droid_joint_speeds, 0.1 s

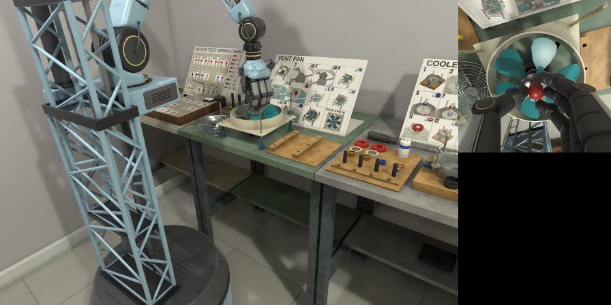R joints -4 33 -42 133 47 30 36, 453 -243 932, 0 0 -100, -37 -93 0, 26, tips 0 -23 175, 30 14 175, 0 27 179, -30 13 175. Torso joints 555. Camera -541 -923 1322, 68 58 -45, 61 -79 -8

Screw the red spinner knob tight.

[-0.27, 0.15, -0.36, 0.03, 0.40, 0.19, 1.48, 0.93, 0.000, 0.000, 0.000, 0.000, 0.000, 0.000, 0.000, 0.000, 0.000, 0.000, 0.000, 0.000, 0.000]
